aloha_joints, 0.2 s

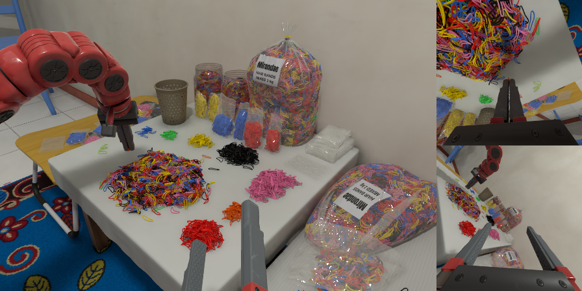R joints 57 -3 -2 30 92 -32 59, 507 -191 181, 77 63 7, 37 -53 76, 80. L joints -33 11 33 18 -143 34 -120, 657 269 50, 24 29 -93, -78 63 -1, 2. Torso joints 235. Camera 326 -356 440, 63 59 -51, 68 -73 -1
[-0.578, 0.184, 0.574, 0.316, -2.495, 0.599, -2.088, 0.02, 0.990, -0.055, -0.038, 0.515, 1.601, -0.561, 1.035, 1.00, 0.235]

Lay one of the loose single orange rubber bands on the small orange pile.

[-0.575, 0.188, 0.578, 0.319, -2.488, 0.606, -2.090, 0.04, 0.990, -0.055, -0.038, 0.515, 1.601, -0.561, 1.035, 1.00, 0.235]
